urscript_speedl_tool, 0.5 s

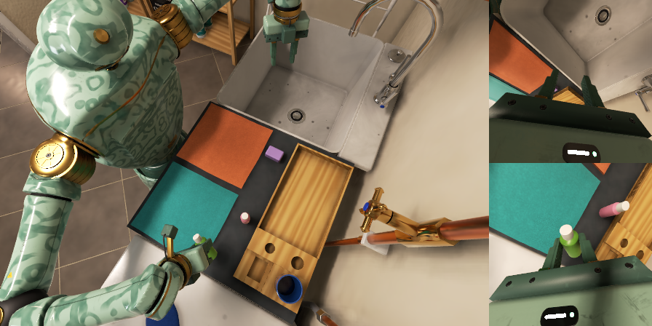R -131 663 16, 21 90 39, 90 -33 27, 32. L 97 556 536, 3 98 -18, 99 0 14, 45. Base. Camera 745, -3 94 35, 100 3 0

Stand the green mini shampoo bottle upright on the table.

speedl(in_tool([-0.010, 0.053, -0.001, -0.23, 0.56, 0.83]), a=5) # right
rq_move(193) # right
speedl(in_tool([0.000, 0.000, 0.000, 0.00, 0.00, 0.00]), a=5) # left
rq_move(152) # left
set_base([0.000, 0.000, 0.000])
